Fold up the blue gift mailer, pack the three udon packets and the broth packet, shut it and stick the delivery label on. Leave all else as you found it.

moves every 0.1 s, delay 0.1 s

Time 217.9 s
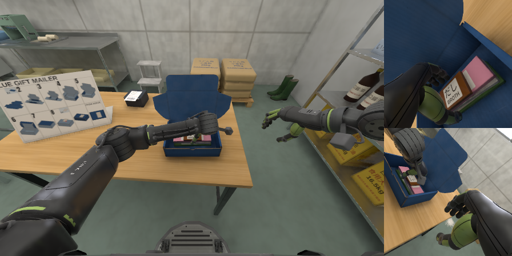C545 R570580326486597521444475579046t515516625i521577626m504577625r488578621l472580609e634545235 L500618357466594503500504400072t515497624i521410626m505410625r488410622l473412609e442577311 E500546

L492459495500501488500t500498500r500502500l499498499
L478451491502507485500t500494500i500502500m500502500
R495496501500501500500 L463455487504513485500t500496500i500504500m499504500r500504500l499500500e436490490
R480482511500505500500 L450465483507519486500t500489500i500505500e418496475
R464467522501511501500 L441475481509524487500t500497500m500504500r500504500l499500499e412512454
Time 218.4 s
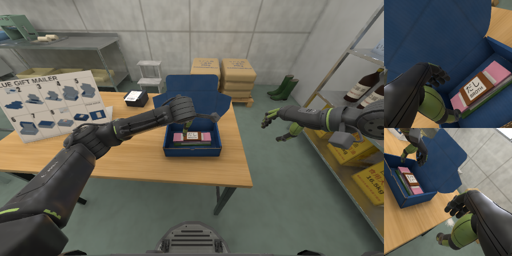C545 R568579327486597521445475580046t515516625i521577626m504577625r488578621l472580609e634545236 L490598353489599511488509401064t515492624i521413626m504413625r488413622l473414610e424573309 E500546

R453459525502515501500 L435483480510527488500t500494500i500503500m500502500l499500499e415525432
R448458522502515501500l500499500 L434485481511527488500t500501500i500503500m500503500r500503500l499498499e423523417
R451463516502513501500 L440488485511525489500t500494500i500503500m500501500r500503500l499500498e439511418
R457470511502510501500 L448492489510523490500t500501500m500503500l499495498e456499428
R462474509502508501500t500501500i500499500m500499500r500499500 L454494493509521490500t500494500i500503500m500502500r500503500l500502498e469494439
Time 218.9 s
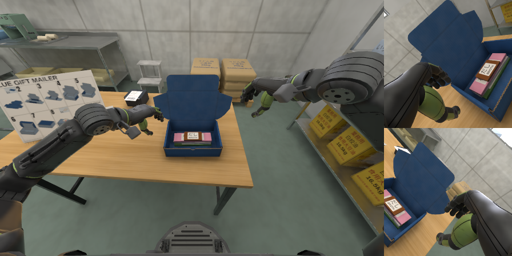C545 R545560338489596527466471590046t515516625i521577626m504577625r488578621l472580609e623561277 L460589344519594528449533421053t515485624i521418626m504416625r488417622l473417610e383580274 E500546

R464477510502507500500 L457495496508519490500t500501500m500503500l500501499e481495453
R465480511502506500500 L459496499508518490500t500494500i500503500m500501500l500503500e494507469
R466482511502506500500 L460497500508517491500t500502500i500501500m500502500e507525483
R465481511502506500500t500501500r500499500l500499500 L459498499508519491500t500499500i500501500m500501500r500502500l500502500e515533496
R462479511502506501500 L457499498509521490500t500502500i500501500m500503500
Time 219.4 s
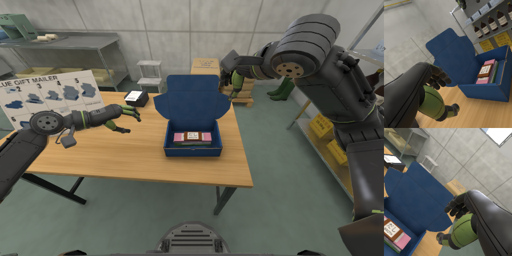C545 R526549345493595531478468592045t515517625i521577626m504576625r488578621l472580609e602553300 L438587343545584531433554449048t515483624i521421626m504420625r488420622l472418609e375583252 E500546

R469484508502505501500 L467499497508517492500
R485492503 L485499497504509496500
L499499498
hold
hold
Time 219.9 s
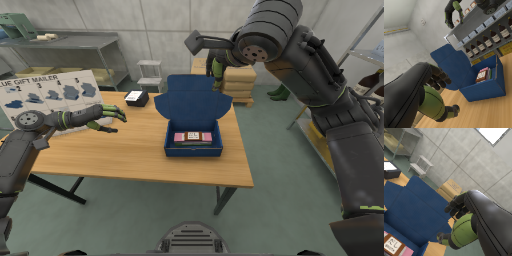C545 R516543348494594533483466593044t515517625i521577626m504576625r488577621l472579609e589546308 L427586343558576528431565467047t515484624i521422626m504422625r488421622l473420609e381591255 E500546

R500499499
hold
L502500499
hold
hold
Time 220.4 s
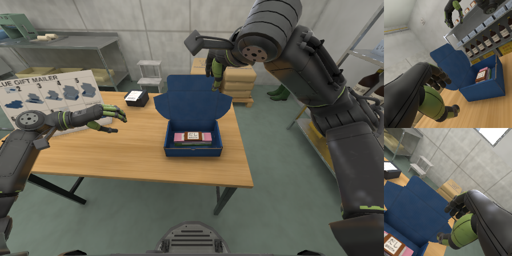C545 R515543348494594533483466593044t515517625i521577626m504576625r488577621l472579609e589547308 L427587343558577527431564467047t515484624i521422626m504422625r488421622l473420609e381591255 E500546

hold
hold
R497500519497503500500
R493502540494505500500
R491503548493506499500
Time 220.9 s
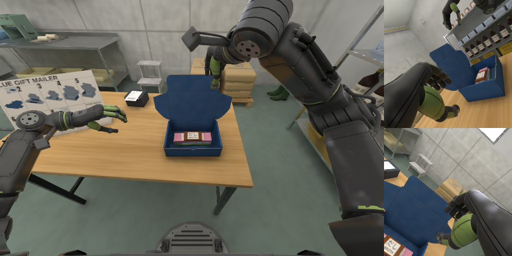C545 R514543354495595531486469594044t515517625i521577626m504576625r488577621l472579609e587546309 L427587343558577527431564467047t515484624i521422626m504422625r488421622l473420609e380591255 E500546

R491503548494506499500
R491501547495506500500e470488508
R492503545495506500500t500504500i500495500m500496500r500496500l500496500e468488507
R493512538495506500500t501509499i500494499m500498500e472495505
R495523529496505500500t500505500m500496500r500496500l500495500
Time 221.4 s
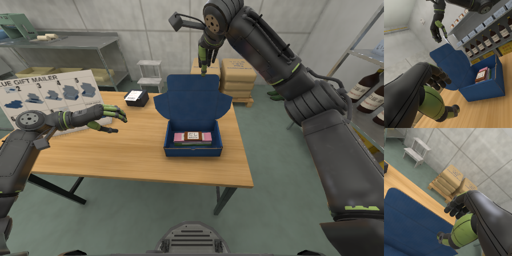C545 R509546379499598518496481598040t515519625i521574626m504574625r488575621l472577609e572541313 L428586343558577527431564467047t515484624i521422626m504422625r488421622l473420609e381591255 E500546

R498527515t500504500i500495500m500495500r500495500l500495500
R500526502t500508500i500490500m500489500r500490500l500489500
R502515497501500500500t500504499i500499500m500499500r500495500l500495500
R502504498t501519495i500492498m500495499r500495500l500495500
Rt500503500i500496500m500495500r500496500l500497500
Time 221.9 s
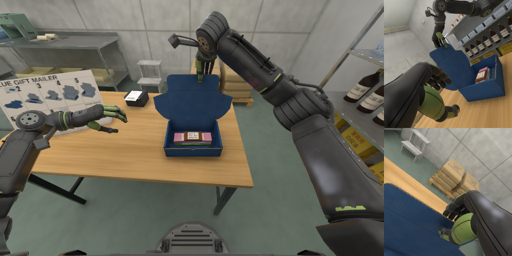C545 R508557384500599516499484599022t515529624i521566625m504567625r488566621l472567609e568546314 L428587342558577527431564467047t515484624i521422626m504422625r488421622l473420609e381591255 E500546

Ri500497500m500495500
Rm500499500
Rt501513496i500493498m500496498
R501499498t500500501i500499500m500498500
Rt500508497i500497499m500497499
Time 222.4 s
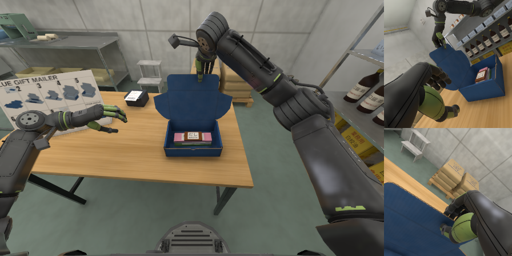C545 R508558384500599516499484599006t516538622i521558624m504561624r488562621l472564609e568547314 L428587343558577527431564467047t515484624i521422626m504422625r488421622l473420609e381591255 E500546

Rt501514495i499493498m500495499
Rt499501501i500499501m500496501r500495500l500495500
Rt499491503i500505502
Rt500499500i500501500m500501500r500495500l500495500
Rt503518492i499491496m500497497l501498500
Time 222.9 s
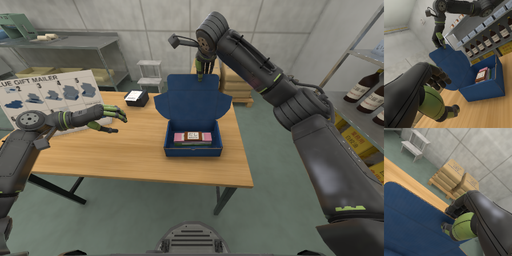C545 R508558384500599516499484599006t515537624i521560625m504557625r488557622l472560609e568547314 L428587343558577527431564467047t515484624i521422626m504422625r488421622l473420609e381591255 E500546

Rt505537480i499479491m501490495r500496500l501498499
Rt506537478i499480491m501489495r500494498l501497499
R501498498502500500500t505534480r501493497
R501499493509501500500r501492497
R502501486517501500500m500491496r501493497
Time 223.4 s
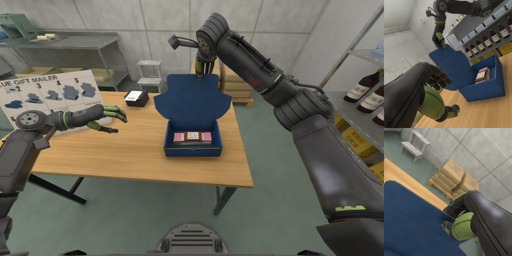C545 R508558383500598519498481598000t516543622i524554624m505555624r488556622l473559609e568547314 L428587343558577527431564467047t515484624i521422626m504422625r488421622l473420609e381591255 E500546

R502504481522501500500t505535479i495483492
R502507479525501500500
R502513479528501500500e521523492
R502519481530502500500 L501500502500501499500
R502525483530502500500t504533479i495481490l500494499 L502503510501504495500
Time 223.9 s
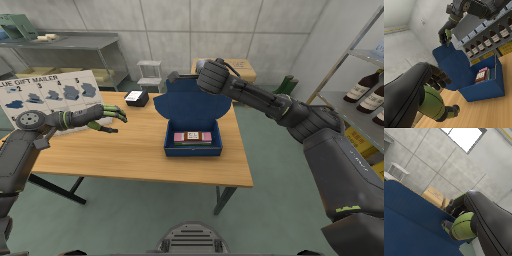C545 R508558375499579561498439579000t517543622i525555624m505555624r488556622l473561610e581557311 L427586343558576527431564467047t515484624i521422626m504422625r488421622l473420609e381591255 E500546

R502532487530502499500t504533479i495482491r500493497l500495499 L505506519500505491500
R503536492531502499500e505537489 L506504519493499491500
R504535496531501500500e502534489 L506500515486492492500t500499500i500501500
R504532498532501501500e496532490 L506497512484488493500t500499500
R504526499527501501500 L507495513484488494500t500499500
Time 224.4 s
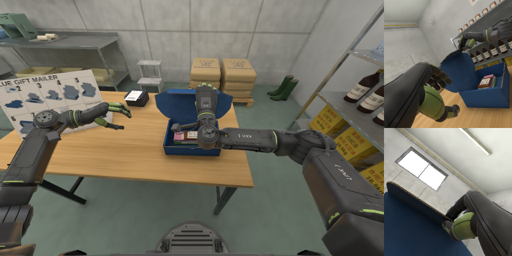C545 R508569370499532595499405532000t515544622i516555624m504556624r487556621l473556609e586574305 L430588350569570521442569456047t515484624i521422626m504422625r488421622l473420609e385594262 E500546

R503506500502501500500t506534479i503480491r501495498l500499500 L508496515484488494500t500501500
R504485502476501501500t504528485i503483493m500492497r501496499 L508495516484488493500t500501500m500501500r500501500l500501500
R504474504464500502500t501512495i500494498m500497499r500499500 L508495516484488493500t500501500
R502472504464500501500t499500500i497501500m500501500r500501500l500501500 L508495516484488494500t500499500
R500469494471499501500t500498500i499503500m500503500r500503500l500504500 L507496516484489494500t500499500
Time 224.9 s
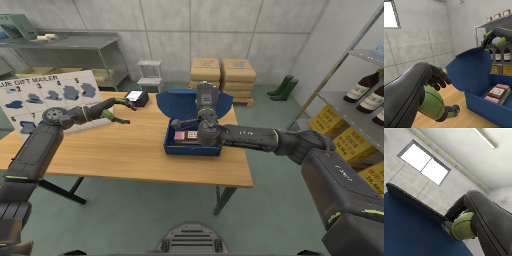C545 R508567371499550587500413550000t515542623i517555624m504556624r487556622l473555609e585574305 L434586359573567515464557426046t515484624i521423626m504423625r488422622l473420609e384592264 E500546

R502467482480499501500t500496499i499505500m500505500r500505500l500506500e495470509 L507495516484488493500i500501500
R520470473490499500500t500483500i500515500m500514500r500515500l499516500 L508495516484488493500
R540476470496500501500t500477501i501518501l499514501 L508495515484488494500
R548489478494501513500t500482502i503513501m500512501r501511500l500513501 L509495515484488494500
R544503489488502525500i502507501m500507501r500508500l500509500e538512474 L509495515484488494500r500501500
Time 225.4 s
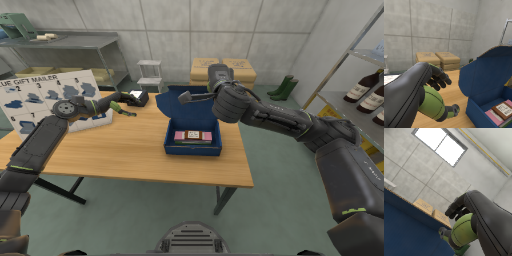C545 R519553360497571571501429571033t515523623i517572625m504570625r487570622l472572609e591562306 L437584368578561512488534407045t515483624i521424626m504423625r488422622l473420609e383586269 E500546

R542512496485503531500t500497501i503502501r500505500e539516469 L508496516483488493500
R542514497484503532500i502501500 L507496517483488493500
R543515496485503532500 L507496516483488494500
R544515495485503531500 L507495515484488494500t500499500i500501500l500501500e505488516
R543516495485503531500 L507496513486489494500i500501500m500501500
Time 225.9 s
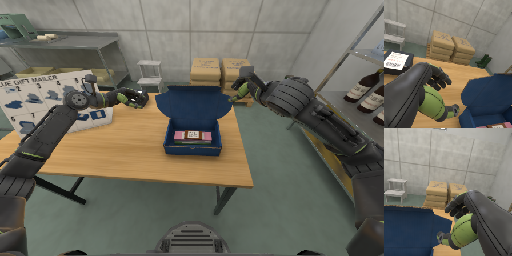C545 R539561357457575550537464586043t515518625i521576625m504576625r487576622l473579609e612570287 L441582377583555511512503401045t515483624i521424626m504423625r488423622l473420609e385581276 E500546

R540517497485502531500 L506496510489492496500i500500499
R535519506486500528500 L503498505494495498500i500499500
R528520518488496524500 Li500499500
R518524536492490516500
R510527550497485507500
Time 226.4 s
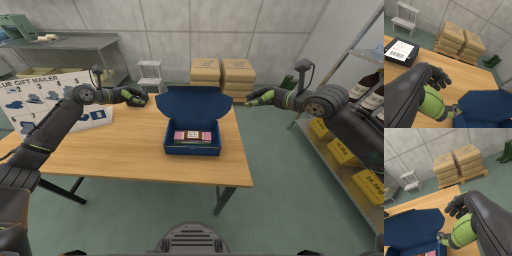C545 R556571361422555530542509590043t515518625i521576625m504576625r487576622l473579609e625572266 L443582381584552513522489403044t515482624i521423625m504424625r488423622l473421609e386578281 E500546

R502525552500484502500
R498520544501486501500
R497511525501491500500
R497503507
hold
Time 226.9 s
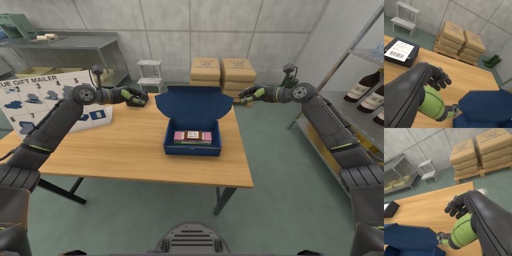C545 R557581382415551511520511597043t515518625i521576625m504576626r487576622l473579609e613579281 L443582381584552513522489403044t515482624i521423625m504424625r488423622l473421609e386578280 E500546

hold
L500499500
hold
hold
R499499499
